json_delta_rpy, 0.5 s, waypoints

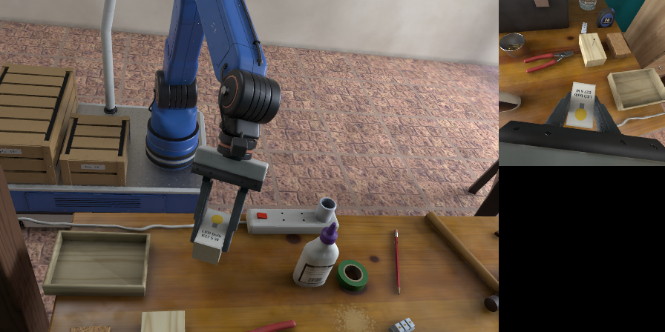R 319 -926 71, -19 -50 -84, -94 34 1, 49. Camera 219 -1416 726, 20 71 -67, 98 -13 16

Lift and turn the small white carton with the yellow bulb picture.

{"arm": {"position": {"x": -0.5, "y": 0.2, "z": -15.0}, "rotation": {"roll": 0.0, "pitch": -0.1, "yaw": -0.1}, "grip": 0.37}}
